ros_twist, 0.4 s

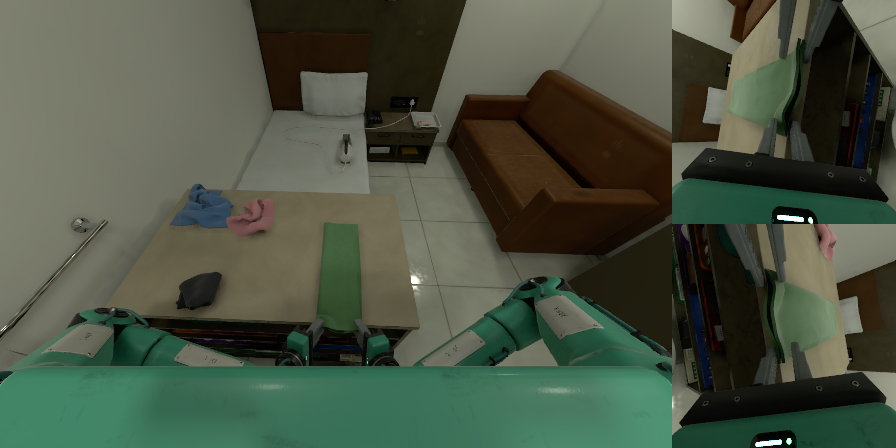R 313 -63 824, 78 34 -52, 56 -2 83, 22. L 316 49 824, 75 -41 -52, -56 2 -83, 20. Base. Head 0 50. Camera 130 0 1506, 64 0 -77, 0 -100 0

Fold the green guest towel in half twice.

right_twist: {linear: {x: 0.001, y: -0.001, z: -0.004}, angular: {x: 0.02, y: 0.00, z: 0.00}}
right_gripper: {position: 0.025}
left_twist: {linear: {x: 0.004, y: 0.000, z: -0.003}, angular: {x: 0.00, y: 0.00, z: 0.00}}
left_gripper: {position: 0.020}
cmd_vel: {linear: {x: 0.000, y: 0.000}, angular: {z: 0.000}}
head: {pan: 0.00, tilt: 0.00}
